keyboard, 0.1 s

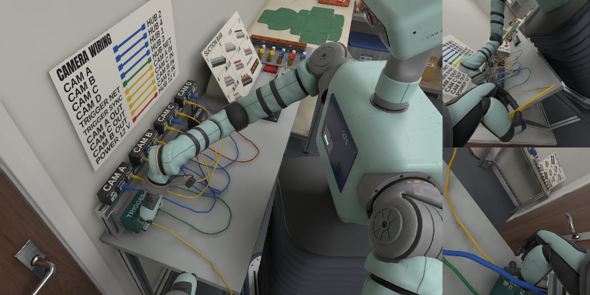R -190 742 441, -15 96 22, -40 15 -90, 6, tips 15 26 91, 15 53 92, 5 36 63. L -65 656 200, -5 100 0, 0 0 -100, 0, tips 14 -31 89, 16 -47 91, 5 -37 53. Base. Camera 829, 0 72 70, 100 0 0

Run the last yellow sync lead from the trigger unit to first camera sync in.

R> d3 r22 s2 e2 j1
